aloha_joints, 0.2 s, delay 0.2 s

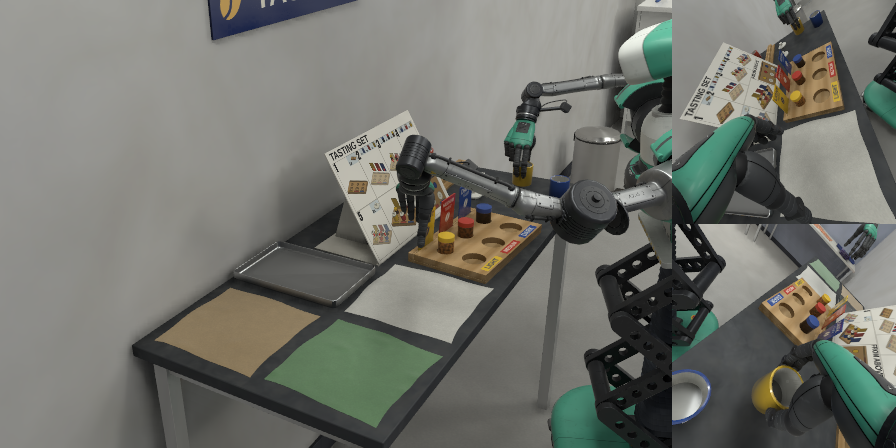R joints 85 106 -81 120 125 -67 -69, 347 -356 912, 0 0 -100, 28 96 0, 48, tips 15 14 124, 24 77 125, 6 78 125, -10 42 56, -22 42 51. L joints 91 39 -48 48 98 -107 -76, 594 307 1022, 0 0 -100, 0 100 0, 96, tips 15 12 123, 21 -106 124, 4 -106 125, -13 -107 122, -28 -104 102. Torso joints 210. Base. Camera 523 1688 1676, 16 -89 -42, -99 -17 -3
[1.592, 0.684, -0.839, 0.837, 1.711, -1.860, -1.332, 1.00, 0.015, 0.012, 0.123, 0.021, -0.106, 0.124, 0.004, -0.106, 0.125, -0.013, -0.107, 0.122, -0.028, -0.104, 0.102, 1.478, 1.849, -1.411, 2.088, 2.184, -1.166, -1.199, 0.50, 0.015, 0.014, 0.124, 0.024, 0.077, 0.125, 0.006, 0.078, 0.125, -0.010, 0.042, 0.056, -0.022, 0.042, 0.051, 0.210, 0.000, 0.000, 0.000]

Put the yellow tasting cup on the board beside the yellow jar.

[1.592, 0.684, -0.838, 0.838, 1.711, -1.860, -1.332, 1.00, 0.015, 0.012, 0.123, 0.021, -0.106, 0.124, 0.004, -0.106, 0.125, -0.013, -0.107, 0.122, -0.028, -0.104, 0.102, 1.444, 1.721, -1.358, 2.241, 2.082, -1.066, -0.975, 0.35, 0.016, 0.035, 0.120, 0.023, 0.067, 0.123, 0.006, 0.067, 0.122, -0.010, 0.042, 0.057, -0.021, 0.041, 0.052, 0.210, 0.000, 0.000, 0.000]
